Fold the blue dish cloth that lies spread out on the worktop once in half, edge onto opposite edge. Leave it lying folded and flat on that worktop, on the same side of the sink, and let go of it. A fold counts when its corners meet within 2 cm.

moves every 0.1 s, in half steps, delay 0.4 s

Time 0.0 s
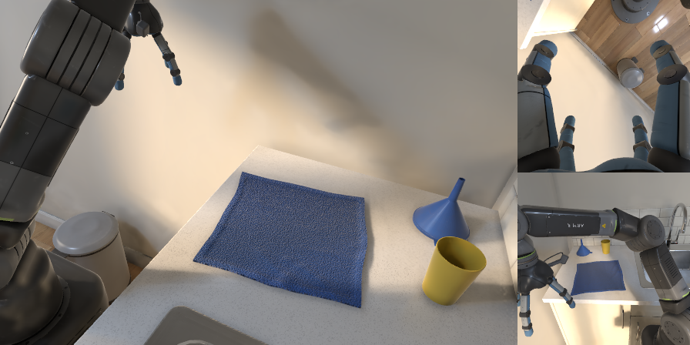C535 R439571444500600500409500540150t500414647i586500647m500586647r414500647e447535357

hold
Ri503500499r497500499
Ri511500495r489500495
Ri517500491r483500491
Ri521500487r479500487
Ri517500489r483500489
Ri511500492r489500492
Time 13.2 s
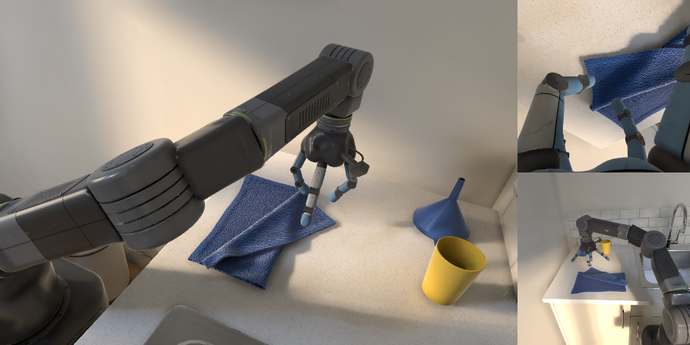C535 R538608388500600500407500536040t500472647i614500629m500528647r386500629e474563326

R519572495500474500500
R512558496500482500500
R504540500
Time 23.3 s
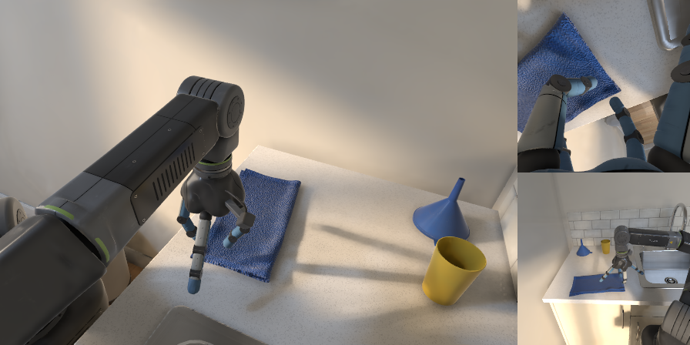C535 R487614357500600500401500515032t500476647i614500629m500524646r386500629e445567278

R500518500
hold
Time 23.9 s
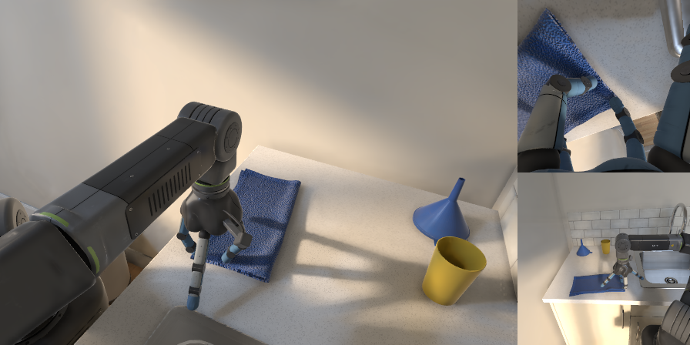C535 R487622357500600500401500515032t500476647i614500629m500524646r386500629e442565277

R496450505500510500500t500490500m500510500
R493438512500518500500t500486500m500514500e494472515
R485424526500530500500t500484500m500517500e496460524
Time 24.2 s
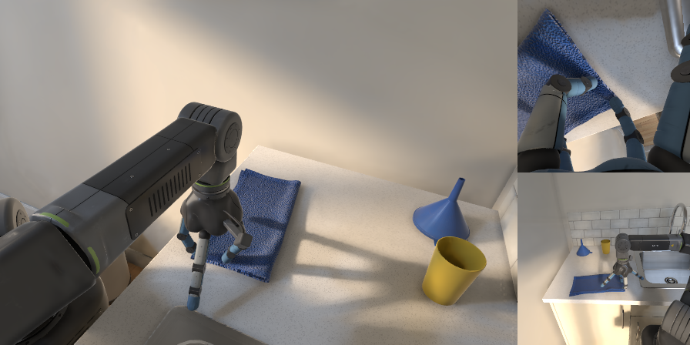C535 R487622357500600500401500515032t500476647i614500629m500524646r386500629e442565277

R478414543500538500500t500483500m500518500e498448536
R466412560500542500500t500483500m500519500
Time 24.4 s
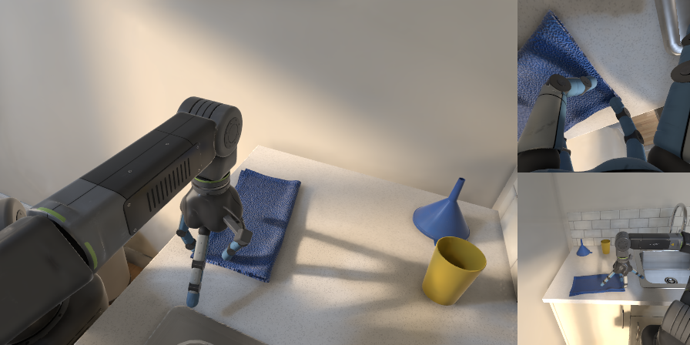C535 R487619357500600500401500516035t500474647i614500629m500525646r386500629e442565277

R459420572500542500500t500482500m500519500
R454432578500542500500t500482500m500519500
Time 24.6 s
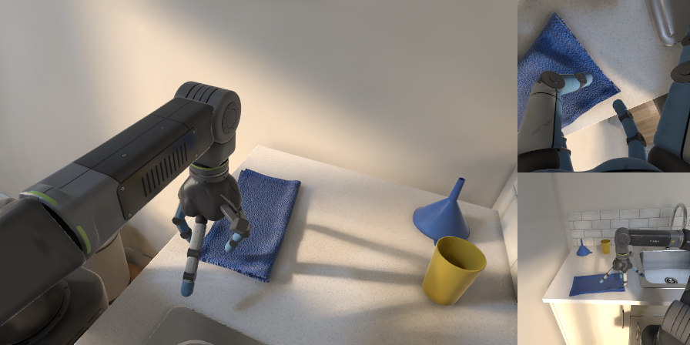C535 R486613358500600500402500522053t500465647i614500629m500534646r386500629e441562278

R451442586500544500500t500482500m500519500e493436564
R448450589500544500500t500483500m500519500
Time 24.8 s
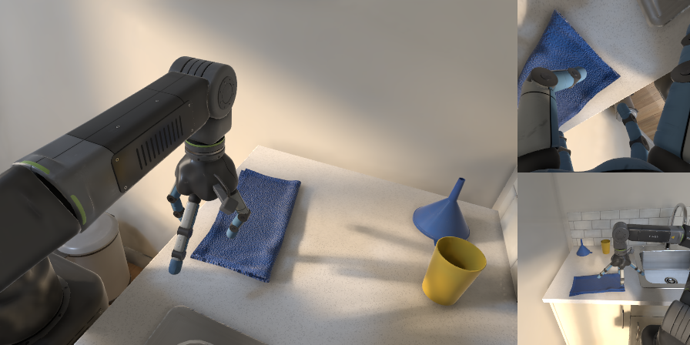C535 R484606362500600500406500534074t500454647i614500629m500544647r386500629e441558281

R448456593502544501500t500485500m500518500
R445462594502542501500t500488500m500515499
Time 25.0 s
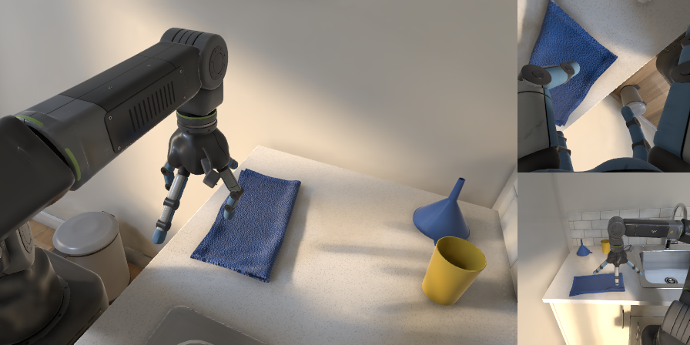C535 R480599368501600500411501546097t500443647i614500629m500556647r386500629e440552286

R448466593502542501500t500492500e478446578
R453474580500536500500t500493500m500504500e480458568
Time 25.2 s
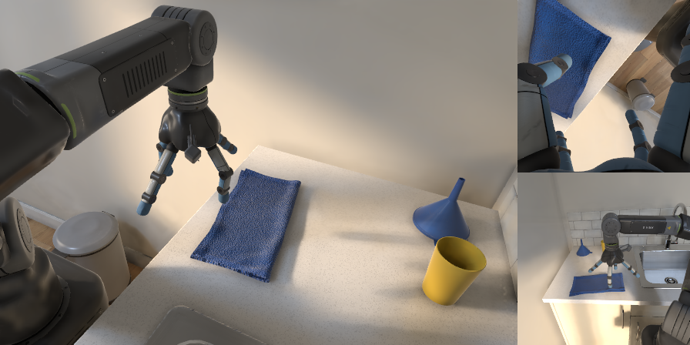C535 R476594376501600499418501557120t500431647i614500629m500568647r386500629e439545292

R466482561500528500500t500497499
R479490535502516501500
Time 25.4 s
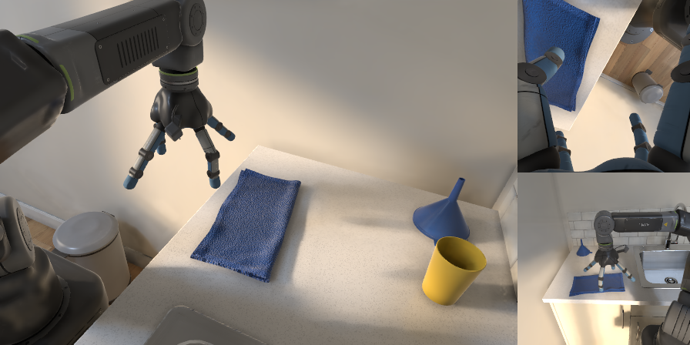C535 R471590384501600500427501568142t500421647i614500629m500580647r386500629e438540298

R491496516
hold
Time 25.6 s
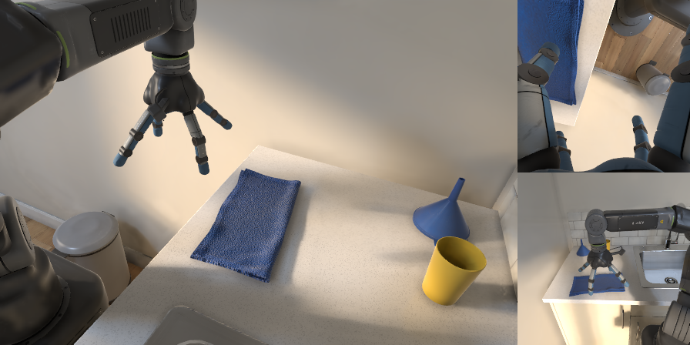C535 R466587392501600500436501577150t500416647i614500629m500585646r386500629e436535305

hold
hold
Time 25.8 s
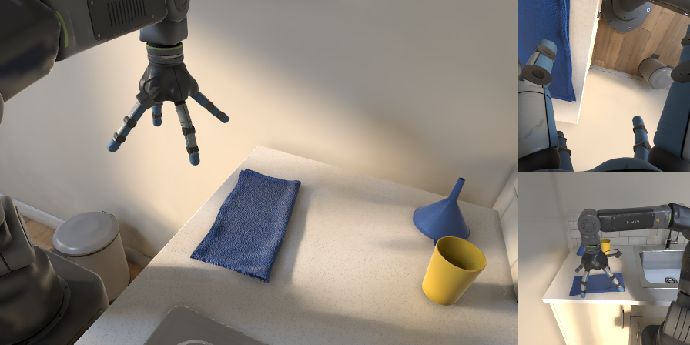C535 R463585398501600499442501582150t500414647i614500629m500586647r386500629e434531311

hold
hold
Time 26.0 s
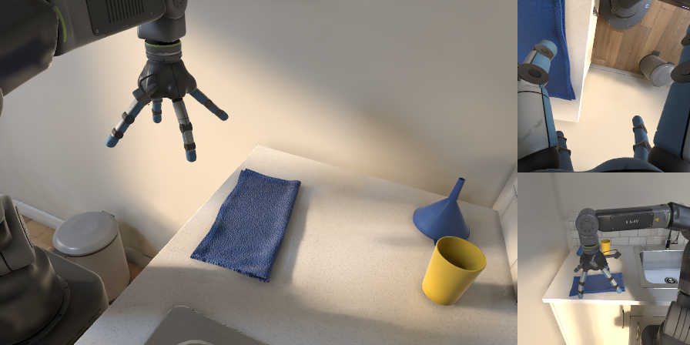C535 R463585399500600500444500583150t500414646i614500629m500586647r386500629e433531312

hold
hold
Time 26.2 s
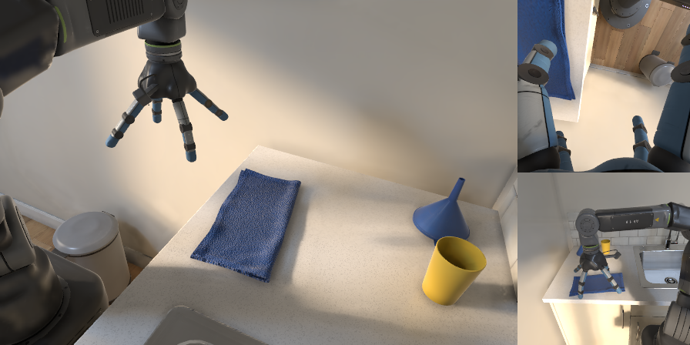C535 R463585399500600500444500583150t500414646i614500629m500586647r386500629e433531312

hold
hold
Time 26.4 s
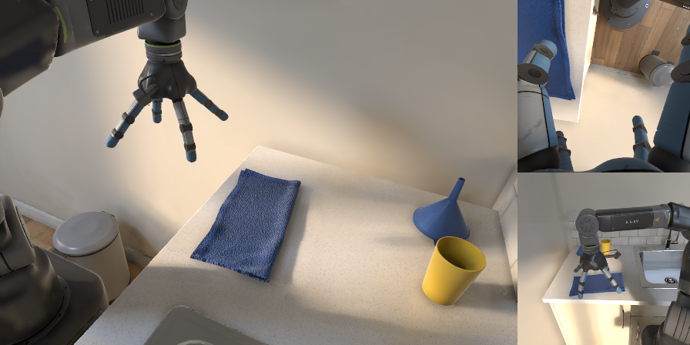C535 R463585399500600500444500583150t500414646i614500629m500586647r386500629e433531312

hold
hold
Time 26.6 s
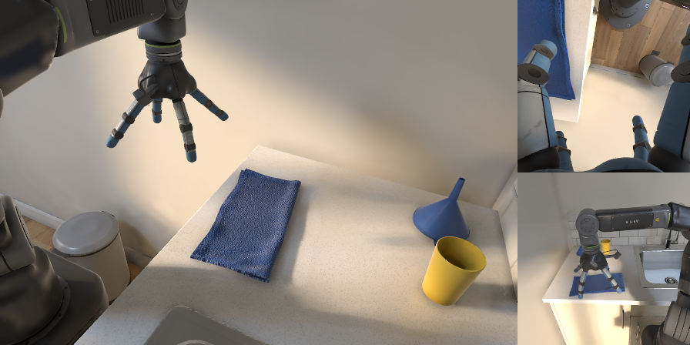C535 R463585399500600500444500583150t500414646i614500629m500586647r386500629e433531312

hold
hold
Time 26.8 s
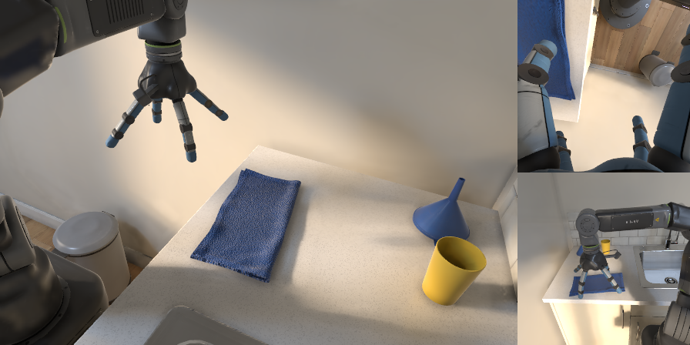C535 R463585399500600500444500583150t500414646i614500629m500586647r386500629e433531312

done
